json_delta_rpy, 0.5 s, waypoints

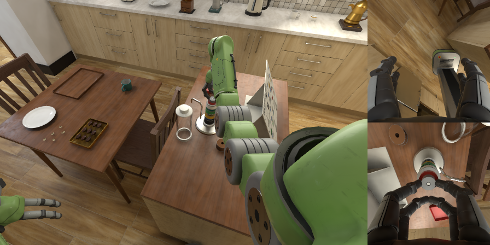R 620 -481 203, 4 -6 -100, 79 61 0, 23, tips 19 -20 146, 18 20 146, -18 5 141, -18 -6 141. L 416 307 202, 0 0 -100, 0 -100 0, 126, tips 18 74 147, 18 -74 147, -18 -74 147, -18 74 147. Base. Head -28 50. Camera 102 -37 796, 57 -30 -77, -47 -88 0

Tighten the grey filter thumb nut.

{"right": {"position": {"x": -6.3, "y": -3.0, "z": 0.7}, "rotation": {"roll": 0.0, "pitch": 0.0, "yaw": -22.6}, "grip": 0.07, "thumb": {"thumb_x": -0.6, "thumb_y": 21.4, "thumb_z": -9.3}, "index": {"index_x": 0.0, "index_y": -29.4, "index_z": -13.2}, "middle": {"middle_x": 0.0, "middle_y": -12.6, "middle_z": -6.8}, "ring": {"ring_x": 0.0, "ring_y": 13.3, "ring_z": -7.1}}, "left": {"position": {"x": 0.2, "y": -0.2, "z": 0.0}, "rotation": {"roll": -0.1, "pitch": 0.0, "yaw": 0.0}}, "base": {"forward": 0.5, "left": 0.4, "turn_left": 0.0}, "head": {"pan": 0.1, "tilt": 0.0}}
